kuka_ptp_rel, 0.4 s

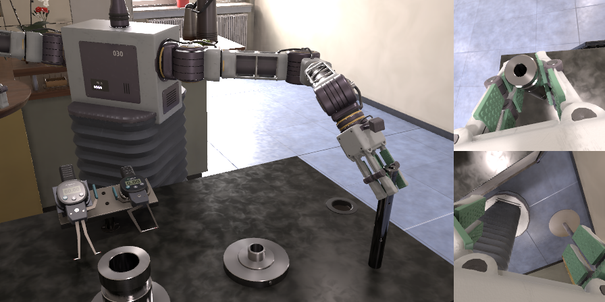R joints 107 48 -83 111 107 -103 66, 481 -153 298, 0 0 -100, 0 -100 0, 112. L joints 93 110 -87 95 56 -65 -130, 412 880 221, 35 61 -71, 86 -51 -1, 30. Torso joints 455. Camera 1292 804 689, -85 -29 -43, -32 95 1

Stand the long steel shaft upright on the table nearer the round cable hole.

R: PTP_REL {A1 0.00, A2 -0.31, A3 -0.06, A4 -0.25, A5 -0.03, A6 -0.02, A7 0.05}
L: PTP_REL {A1 -0.28, A2 -0.17, A3 -0.49, A4 -0.33, A5 -0.05, A6 0.66, A7 0.30}
L: GRIP(0.0)
